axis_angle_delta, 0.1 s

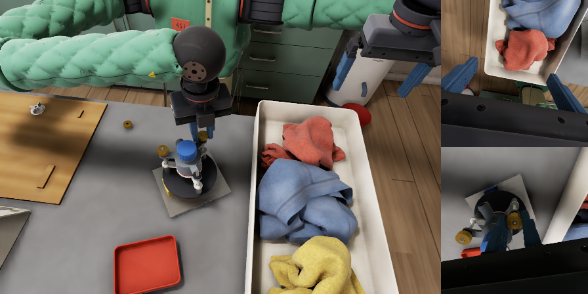R 634 106 984, 0 1 -100, -39 92 1, 22. L 593 415 1132, 0 0 -100, 0 -100 0, 110. Base. Camera 1002 172 1470, -57 -4 -82, -11 99 3

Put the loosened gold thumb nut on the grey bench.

right position: 0.2 0.0 0.3; rotation: 0.00 -0.03 1.00 10.9; gripper: 0.0
left position: 0.0 0.0 0.0
base: 0.0 0.0 0.0
